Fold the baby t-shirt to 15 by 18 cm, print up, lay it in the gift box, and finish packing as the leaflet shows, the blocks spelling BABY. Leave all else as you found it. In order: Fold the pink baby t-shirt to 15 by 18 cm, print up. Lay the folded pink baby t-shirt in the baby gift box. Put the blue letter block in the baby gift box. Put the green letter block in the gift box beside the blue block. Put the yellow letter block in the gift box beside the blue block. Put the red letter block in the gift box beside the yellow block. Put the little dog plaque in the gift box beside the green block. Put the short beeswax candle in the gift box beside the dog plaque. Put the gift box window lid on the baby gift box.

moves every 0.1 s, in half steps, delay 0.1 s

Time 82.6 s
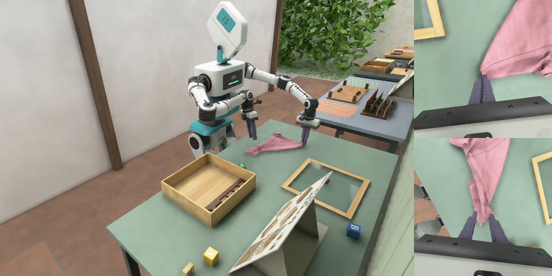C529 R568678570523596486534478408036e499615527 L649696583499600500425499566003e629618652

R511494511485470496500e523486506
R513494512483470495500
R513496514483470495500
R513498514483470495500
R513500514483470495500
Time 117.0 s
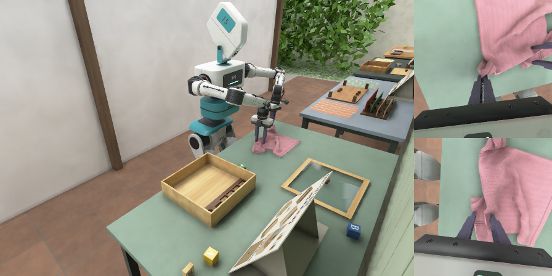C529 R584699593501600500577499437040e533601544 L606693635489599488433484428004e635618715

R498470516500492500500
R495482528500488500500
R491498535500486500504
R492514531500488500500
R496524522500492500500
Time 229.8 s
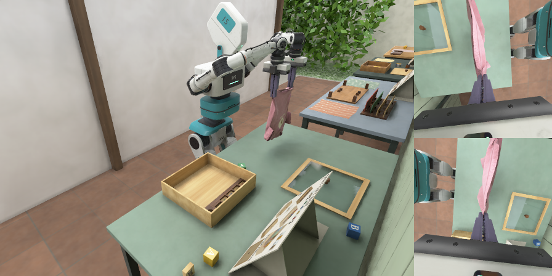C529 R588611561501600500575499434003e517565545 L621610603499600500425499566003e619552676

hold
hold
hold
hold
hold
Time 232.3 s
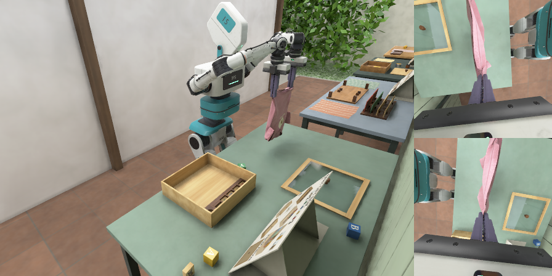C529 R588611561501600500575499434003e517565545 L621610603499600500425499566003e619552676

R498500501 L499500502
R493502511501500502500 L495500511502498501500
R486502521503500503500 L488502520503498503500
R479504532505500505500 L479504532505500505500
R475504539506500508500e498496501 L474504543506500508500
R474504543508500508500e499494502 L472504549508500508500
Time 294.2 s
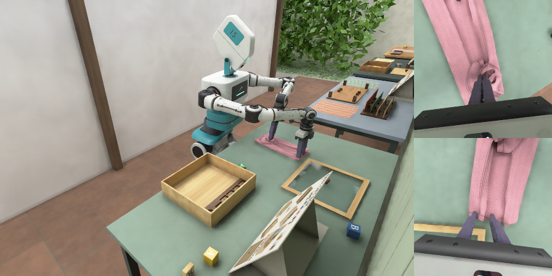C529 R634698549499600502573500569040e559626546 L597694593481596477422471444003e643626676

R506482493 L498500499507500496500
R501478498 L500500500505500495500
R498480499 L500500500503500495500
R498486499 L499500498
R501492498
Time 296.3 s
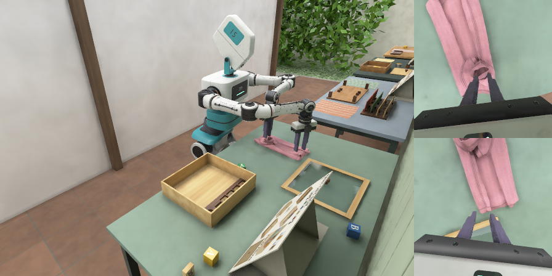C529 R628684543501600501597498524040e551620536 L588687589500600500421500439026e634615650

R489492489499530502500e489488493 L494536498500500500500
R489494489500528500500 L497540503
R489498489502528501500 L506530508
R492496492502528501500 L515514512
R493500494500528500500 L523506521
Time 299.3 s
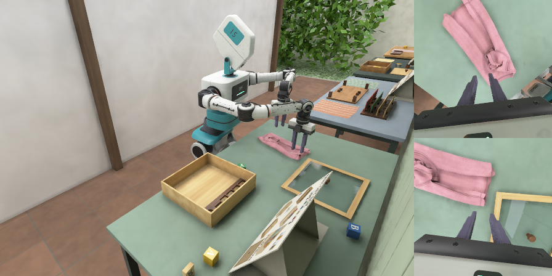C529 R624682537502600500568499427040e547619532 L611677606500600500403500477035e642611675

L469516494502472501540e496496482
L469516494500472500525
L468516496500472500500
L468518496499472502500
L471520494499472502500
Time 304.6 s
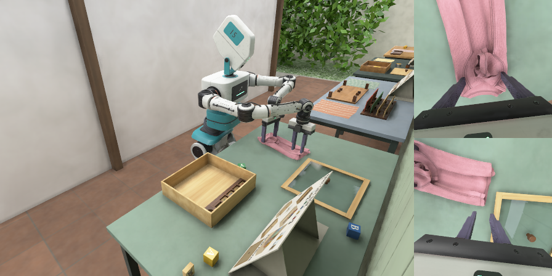C529 R624682537502600500568499427040e547619533 L597699603499600500420499441106e641620665

hold
L500502500
hold
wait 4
L500492500
L500482500
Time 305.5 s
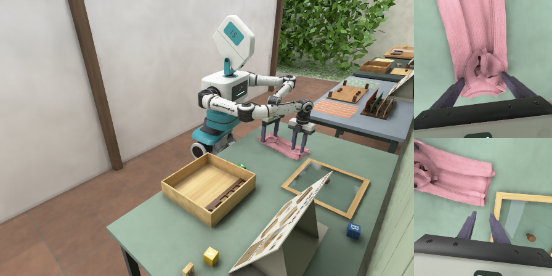C529 R624682537502600500568499427040e547619533 L597698603499600500419499441112e641620665

L502474499499500498497
L504468499499502498490
L504470499500512500460
L503476497500524500460
L503480495500530500476
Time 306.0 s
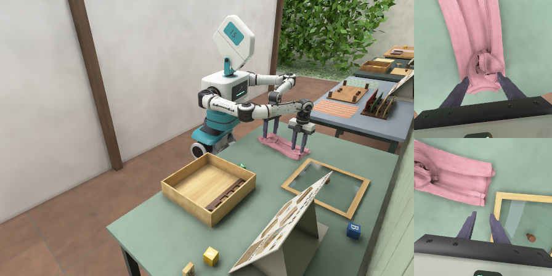C529 R624682537502600500568499427040e547619533 L598690603500600499414500449066e641616666

L503484495500532500500
L503486495500532500500
L502488494500532500468
L502490494500532500500
L503492495500532500500
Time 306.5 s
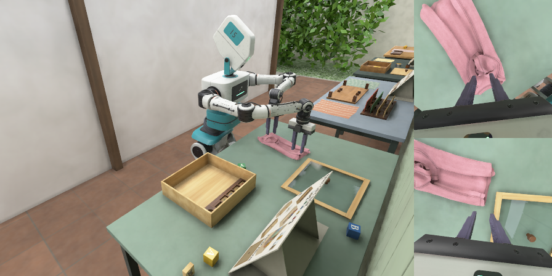C529 R624682537502600500568499427040e547619533 L599687602500600499403500478028e640615665

L506494493500532500500
L506496493501532498500
L506498493501532498500e497490495
L506498491500532500500e497492495
L506498491500532500500
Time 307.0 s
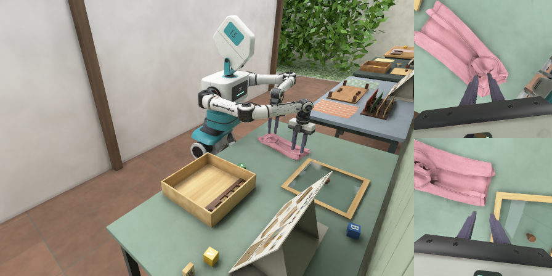C529 R624682537502600500568499427040e547619533 L601685601500600499400500509028e640614664

L505500491500532500500
L506502491500532500500
L506502493500532500500
L506502493500532500500
L506502491500532500500
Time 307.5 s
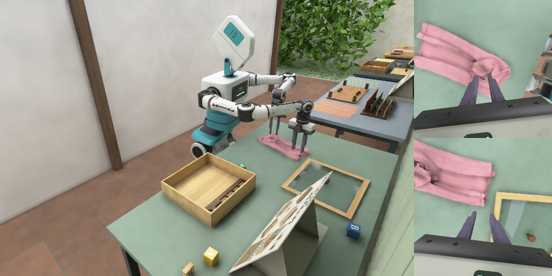C529 R624682537502600500568499427040e547619533 L603686599500600500408500540028e640615663

L506502491500532500500
L506502491500530500500
L507502489500530500500
L507504489500532500500
L506508491500532500500
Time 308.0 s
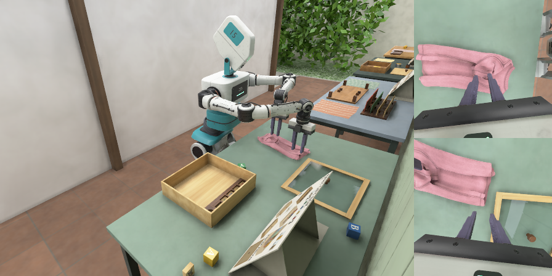C529 R624682537502600500568499427040e547619533 L606686596499600500425500566028e639617662

L505510495500530500500
L503514497499522498500e500498500
L501520498499512498500
L500530500
L502538501
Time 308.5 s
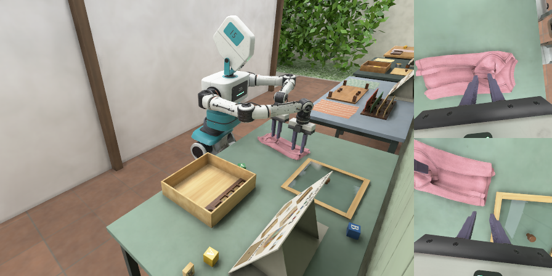C529 R624682537502600500568499427040e547619533 L607692595500600500438500578028e639619661

L502532501
L500522500
L498512499500500500500
hold
hold
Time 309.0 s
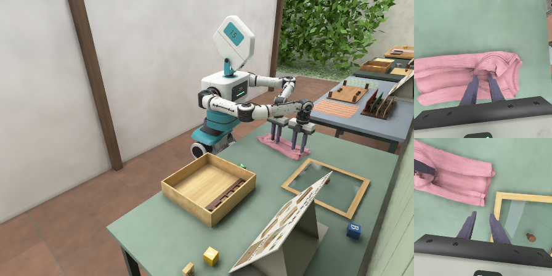C529 R624682537502600500568499427040e547619533 L607697595500600500437500578028e639621661

hold
L502486501499500502505
L502472501499500502512
L506460500
L514456495
R501502502503502497500 L528462487497500503500
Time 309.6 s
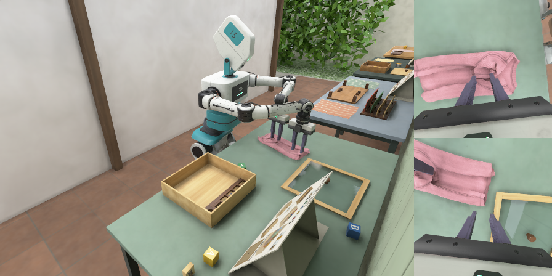C529 R624682537502600500568499427040e547619533 L608690595499600500437500578040e639618662

R503504505505504495500 L541474478497500505500
R504506507505504495500 L550482474497500505500
R504506507505504495500 L553486473494498507500e502496507
R504508507506504493500 L555488471494498507500
R506508508506502493500 L560490470495498505500
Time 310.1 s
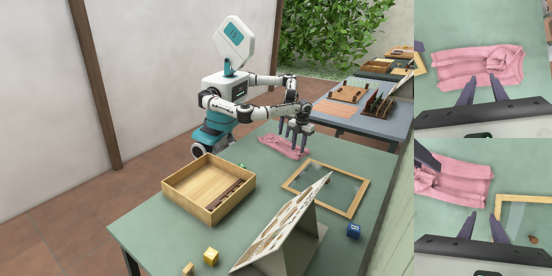C529 R625683538506600505566499425040e544621530 L620684589494600496437499578040e640617663

R504508507505502495500 L558494470495498505500
R506506510505504495500 L556494469495498505500
R506508510505504495500 L551498466495500503500
R506510508 L546504461498500501500
R508510510501500498500 L543510454
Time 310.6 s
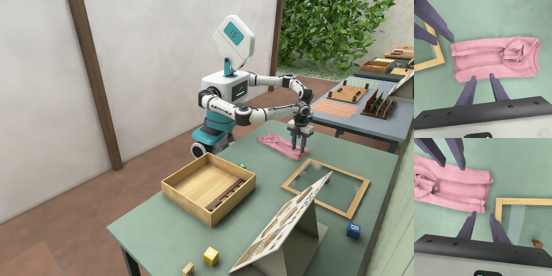C529 R626686541511599509564500423040e543624529 L636683580489599492436499577040e638619657

R507508512 L540514451498498499500
R507508512 L539516448
R509510513 L536518450
R508510510 L529516460
R506506508 L522510473
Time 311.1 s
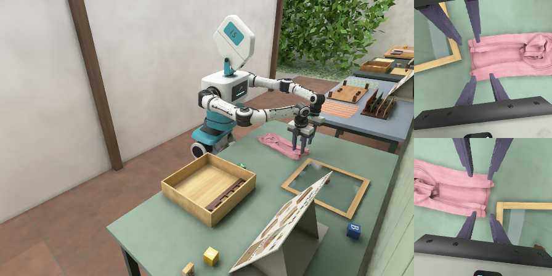C529 R629688544512599509564500423040e545625531 L646687567487599492436498577040e627621640

L512504485
hold
hold
hold
R500504500500500500503 L501504498500500500503
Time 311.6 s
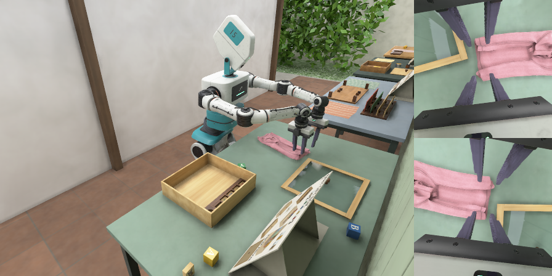C529 R629689545512599509564500423040e545625531 L648688564488599491436499577040e624621636

R500510500 L501510498
R500518500 L501518498
R500520500 L502522499
R498522499500500500495 L502524499501500498503
R499524498 L502522499499500498495
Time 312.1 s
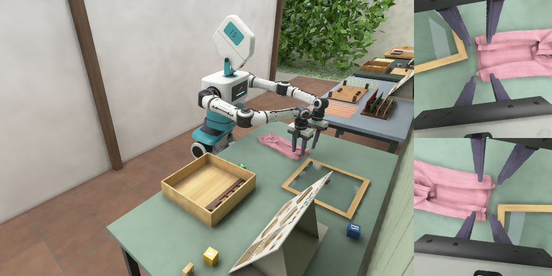C529 R629692545512599509564500423043e545627532 L649692564488599491436499577043e623624635

R500524500 L502522499
R501520502 L502522499500500500500
R500518500 L502518499
R501514498 L500514500
L500508500
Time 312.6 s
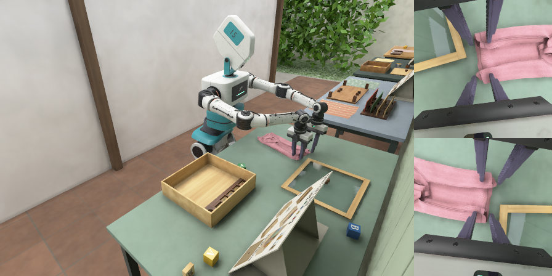C529 R629698545512599509564500423038e545630532 L649697563489599491436500577038e622627635

L502502501
hold
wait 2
R500502500 L500502500
R500504500 L500504500
R500506500500500500492 L500506500500500500490
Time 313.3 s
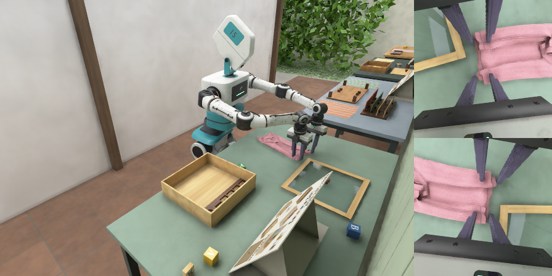C529 R629699545512599509564500423038e545630532 L649698563489599491436500577038e622627635

L500508500500500500490
L500508500500500500490
hold
hold
L501508498
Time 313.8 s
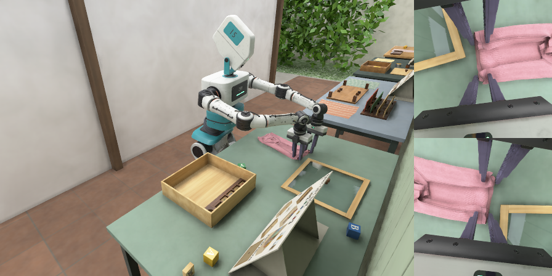C529 R629699545512599509564500423030e545631532 L649699563489599491436500577028e622627634

R502504499500500500490 L501508498501500498490
R502506499500500500490 L501508498501500498490
L501506498500500500503
R500506500
R500508500500500500490 L501508498500500500493
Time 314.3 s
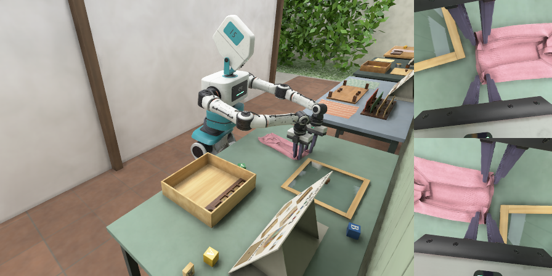C529 R629699545512599510564500423020e545631532 L649699563489599491436500577019e622627634

R501508498500500500490
R501508498500500500503 L501508498500500500490
L501508498500500500493
hold
L501508498500500500507
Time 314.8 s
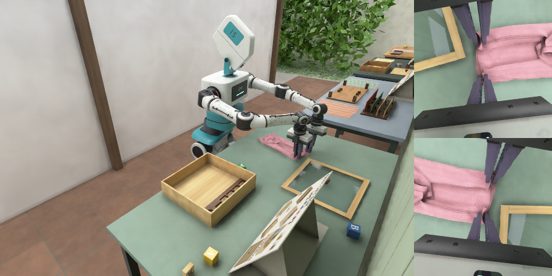C529 R629699545512599510564500423014e545631532 L649699563489599491436500577008e621627634

hold
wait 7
R501510498
hold
R500508500 L499510502
hold
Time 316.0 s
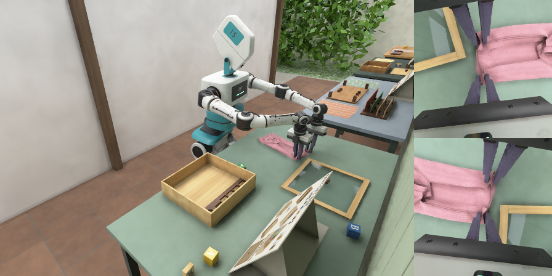C529 R629699545512599510564500423014e545631532 L649699563489599491436500577014e622627634

hold
hold
L500508500
hold
hold
hold
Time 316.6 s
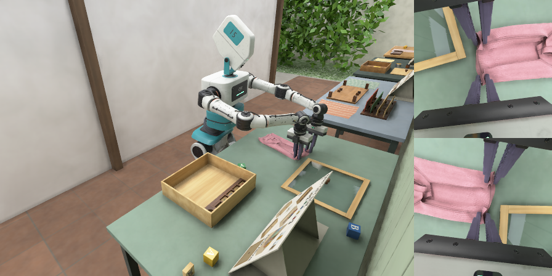C529 R629699545512599510564500423014e546631532 L649699563489599491436500577014e621627634

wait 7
R500510500
L498510501
hold
R500508500 L500508500
hold
hold
hold
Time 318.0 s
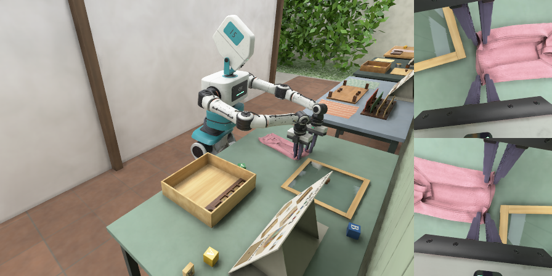C529 R629699545512599510564500423014e545631532 L649699563489599491436500577014e621627634

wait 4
L500510500
R501510498
hold
R500508500
hold
hold
L499508502
R500510500
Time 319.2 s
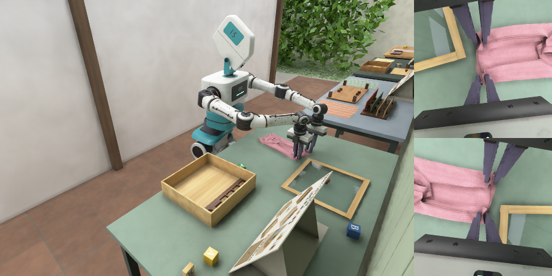C529 R629699545512599510564500423014e546631532 L649699563489599491436500577014e622627634

R500510500500500500493 L500508500500500500493
hold
R501508498 L500510500
hold
R501510498
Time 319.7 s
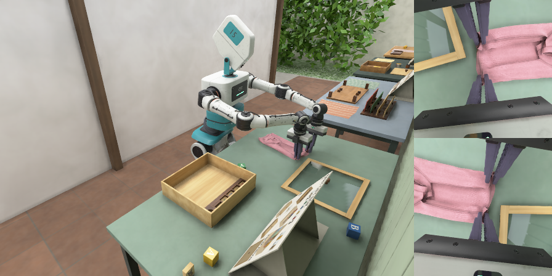C529 R629699545512599510564500423006e546631532 L649699563489599490436500577007e622627634

L500508500
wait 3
R501508498
hold
L500510500
hold
R501510498
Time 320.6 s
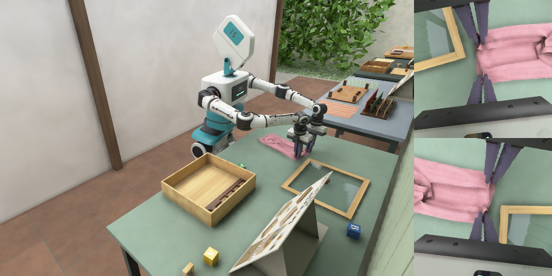C529 R629699545512599510564500423006e546631532 L649699563489599490436500577007e622627635

L501508498
hold
hold
hold
R501508498
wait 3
R501510498
L500510500
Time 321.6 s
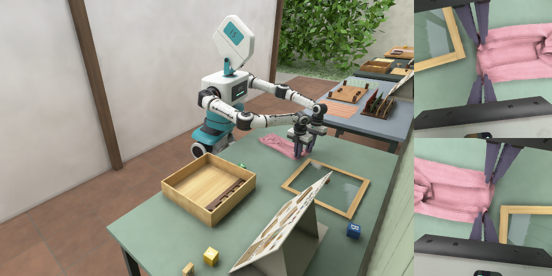C529 R629699545512599510564500423007e546631532 L649699563489599491436500577007e622627634

hold
hold
L501508498
R501508498
hold
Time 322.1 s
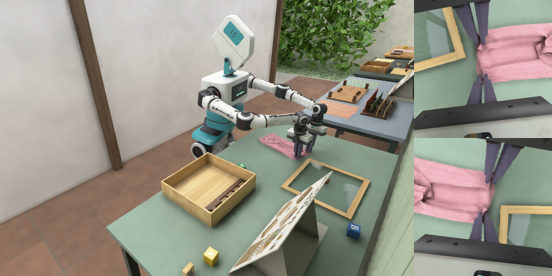C529 R629699545512599510564500423006e546631532 L649699563489599491436500577007e622627634

hold
R501510498
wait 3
R501508498 L500510500
hold
hold
R501510498 L501508498
hold
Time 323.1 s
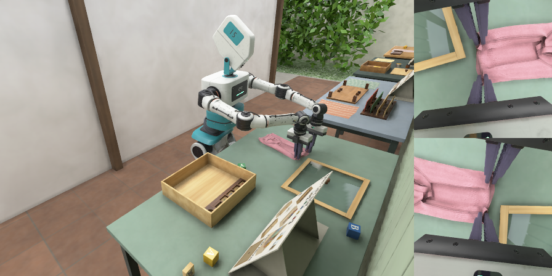C529 R629699545512599510564500423006e546631532 L649699563489599491436500577007e622627634

hold
hold
R501508498
hold
hold
R501510498
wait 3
R501508498 L500510500
hold
R501510498
L501508498
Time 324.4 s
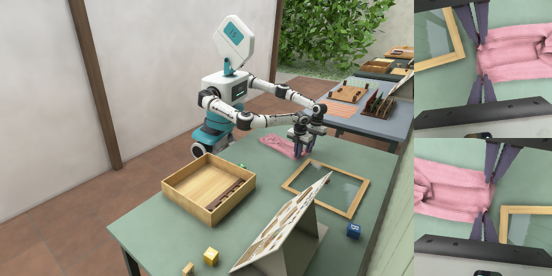C529 R629699545512599510564500423006e546631532 L649699563489599490436500577007e622627634

hold
hold
R501508498
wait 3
R501510498
hold
hold
R498500499502500501500 L498498501502502501500
R495488503503502503500 L495486503504502501500
R494472509505502505500 L495472505505502503500
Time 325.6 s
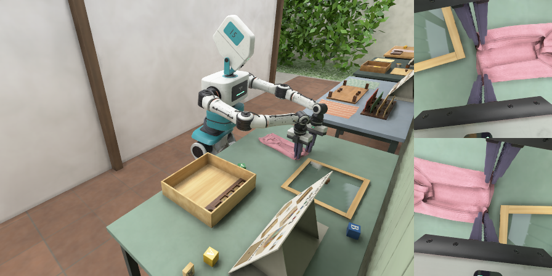C529 R629698545510599511563502423006e545631532 L649697564488599493436498577006e622627634

R493458512505502505500 L494460509507502506500
R490456516505502503500 L491456512507502506500
R487460517503502503500 L486458515
R487458519501502502500 L484458521502502501500
R483456524 L483458524
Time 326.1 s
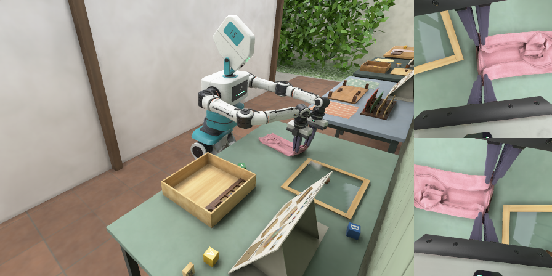C529 R626687550508599514562506422005e545626531 L646686567485599497438493578006e624621636

R481462524500502500500 L481460526
R480468521 L478464527500502500500
R479472525 L478472529e528486541
R478474529498502499500e488486491 L478476529498502499500
R477478531497502497500e487482488 L477480533496502499500
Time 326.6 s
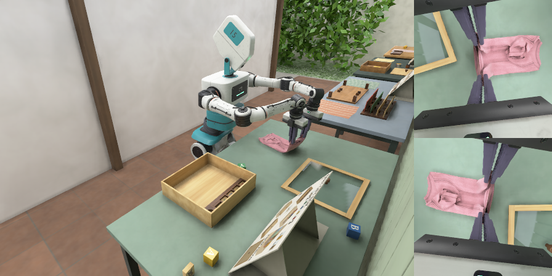C529 R620678557509599513560505420005e542622529 L640677575486599496439495579006e633618649

R477482533495500497500 L474480534494502498500
R474486536495500497500 L474482534497502497500
R474484534497502497500 L474484536497502497500
R472486534497502497500 L472488536494500498500
R472490536495500497500 L472490534494500498500
